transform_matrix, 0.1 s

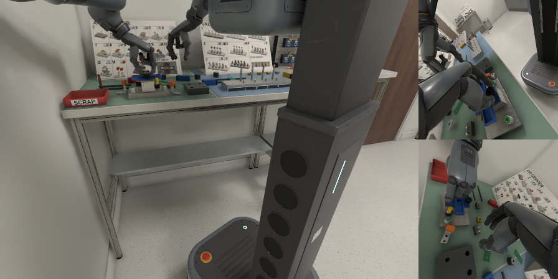R 508 -28 987, 0 0 -100, 88 47 0, 36, tips 17 20 124, 26 73 125, 6 73 125, -13 40 66. L 498 128 944, 0 0 -100, 36 93 0, 7, tips 16 -32 123, 25 -66 125, 6 -44 67, -13 -40 59. Base. Camera -278 454 1104, 68 -55 -48, -63 -78 1
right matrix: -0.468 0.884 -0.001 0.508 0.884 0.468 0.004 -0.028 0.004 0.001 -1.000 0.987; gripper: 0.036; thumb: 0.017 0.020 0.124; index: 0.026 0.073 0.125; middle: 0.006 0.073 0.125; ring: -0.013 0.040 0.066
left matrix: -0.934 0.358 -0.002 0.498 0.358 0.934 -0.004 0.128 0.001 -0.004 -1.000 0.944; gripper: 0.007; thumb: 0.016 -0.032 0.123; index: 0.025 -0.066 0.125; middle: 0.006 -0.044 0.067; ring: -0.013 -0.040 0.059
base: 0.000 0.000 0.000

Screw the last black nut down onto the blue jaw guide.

right matrix: -0.468 0.884 -0.002 0.508 0.884 0.468 0.004 -0.029 0.005 0.000 -1.000 0.988; gripper: 0.037; thumb: 0.017 0.021 0.124; middle: 0.006 0.074 0.125
left matrix: -0.643 0.766 -0.004 0.498 0.766 0.643 -0.002 0.126 0.001 -0.004 -1.000 0.944; gripper: 0.000; thumb: 0.019 -0.045 0.118; index: 0.024 -0.051 0.120; middle: 0.006 -0.044 0.065; ring: -0.013 -0.041 0.057
